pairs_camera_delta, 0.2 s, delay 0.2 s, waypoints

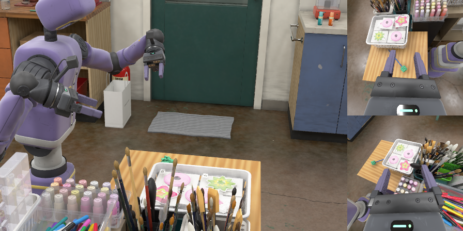R -198 -19 1234, 86 29 41, 29 37 -88, 68. L -67 -135 1658, -1 80 -59, -97 15 21, 39. Camera 871, 2 -92 -39

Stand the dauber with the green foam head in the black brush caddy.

R: position x=+0 y=+0 z=+0 rotation rx=+0.0 ry=+0.0 rz=-0.1 | L: position x=+29 y=+82 z=+13 rotation rx=+4.5 ry=-14.3 rz=-0.5 grip=-8
